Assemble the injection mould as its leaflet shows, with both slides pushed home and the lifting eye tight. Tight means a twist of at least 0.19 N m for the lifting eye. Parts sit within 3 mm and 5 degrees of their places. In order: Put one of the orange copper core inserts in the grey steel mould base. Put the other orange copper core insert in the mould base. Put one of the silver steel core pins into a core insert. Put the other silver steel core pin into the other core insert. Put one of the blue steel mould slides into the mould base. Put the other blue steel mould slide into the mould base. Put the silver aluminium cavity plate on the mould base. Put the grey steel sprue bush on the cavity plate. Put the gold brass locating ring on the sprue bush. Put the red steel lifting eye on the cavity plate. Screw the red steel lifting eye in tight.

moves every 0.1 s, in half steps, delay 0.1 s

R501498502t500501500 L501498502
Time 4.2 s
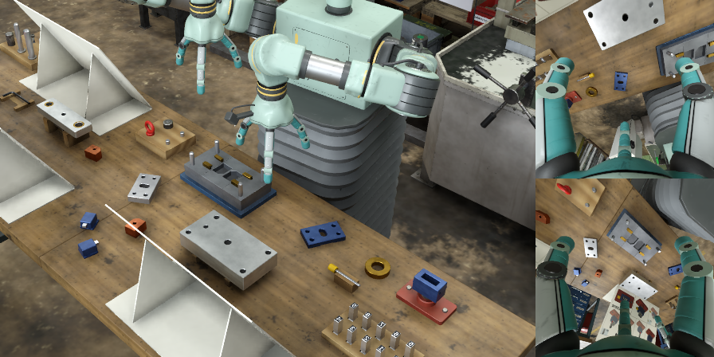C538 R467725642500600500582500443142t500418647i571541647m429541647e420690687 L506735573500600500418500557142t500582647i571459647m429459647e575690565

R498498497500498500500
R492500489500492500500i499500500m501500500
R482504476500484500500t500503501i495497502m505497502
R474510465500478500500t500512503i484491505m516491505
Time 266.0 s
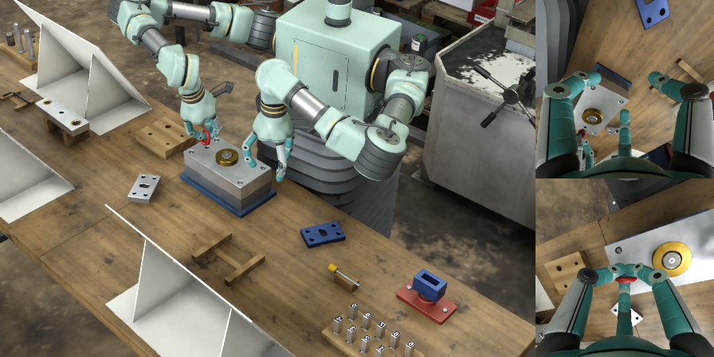C538 R467772643520594528497529404000t500493645i504504645m493504644e418704686 L507764601500600500535500406076t500546647i540477647m460477647e562724562

hold
hold
hold
R501498502499502498500
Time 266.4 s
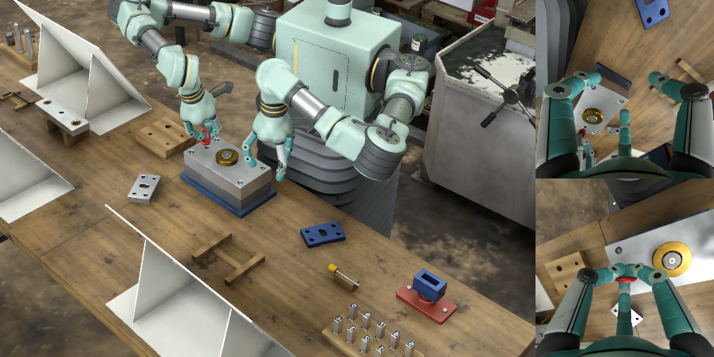C538 R467772643520594528498529404000t500493645i504504645m493504644e418704685 L507764601499600500535500406076t500546647i540477647m460477647e562724562

hold
R501496502496504495500
R501496502494506495500
R501496502491508492500
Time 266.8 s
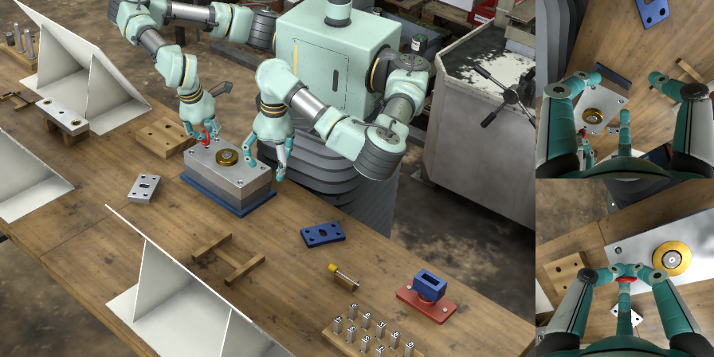C538 R467772643523594526496527404000t500493645i504504645m493504644e417705687 L507764601499600500535500406076t500546647i540477647m460477647e562724562

R502498503491508492500
R502498503488508491500
R501500504488508491500
R500500503488510491500
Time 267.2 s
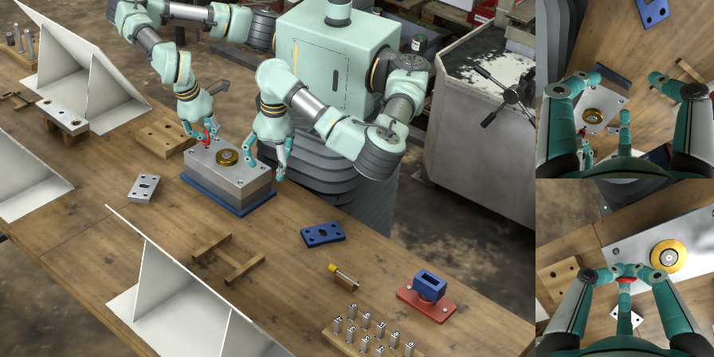C538 R467773643528594519493522403000t500493645i504504645m493504644e415708692 L507764601499600500535500406076t500546647i540477647m460477647e562724562

R500498503490510490500
R501498502490508490500
R502498503491506492500
R502498503494504495500
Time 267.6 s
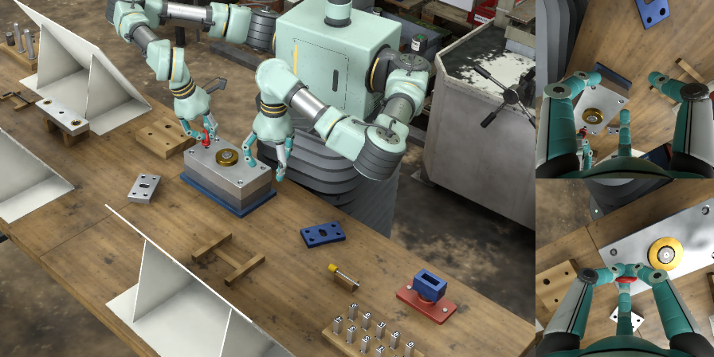C538 R467773643534593512489516402000t500493645i504504645m493504644e414711698 L507764601500600500535500406076t500546647i540477647m460477647e562724562

R501498502495504496500
R503498500
hold
hold
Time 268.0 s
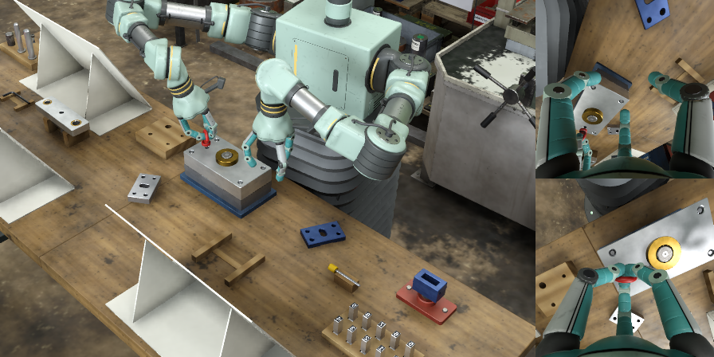C538 R467773643536593509488514402000t500493645i504504645m493504644e413712700 L507764601500600500535500406076t500546647i540477647m460477647e562724562

hold
R504498499
hold
R506498498
R506498498
